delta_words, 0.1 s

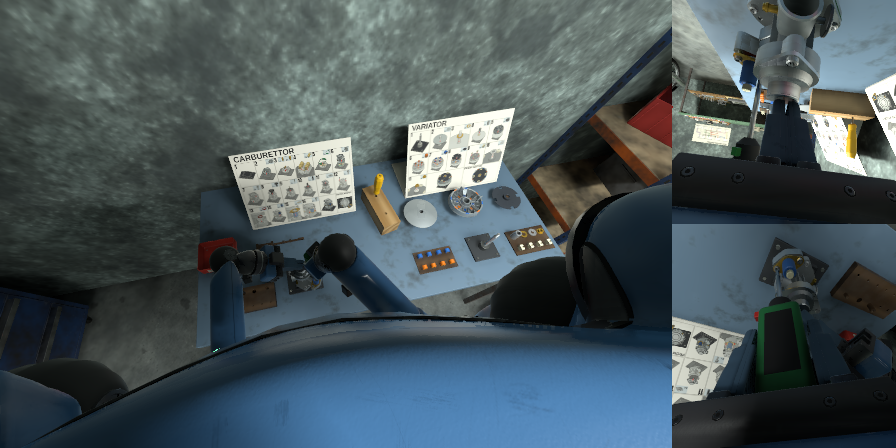R -53 689 234, -25 94 22, -66 0 -75, 46. L -116 778 258, 76 63 16, -20 0 98, 2. Base. Camera 930, 0 89 46, 100 0 0

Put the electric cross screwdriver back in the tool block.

R right 1 up 3 ccw 3 close 14 L down 3 near 1 tipaway 0 open 4 B500500500
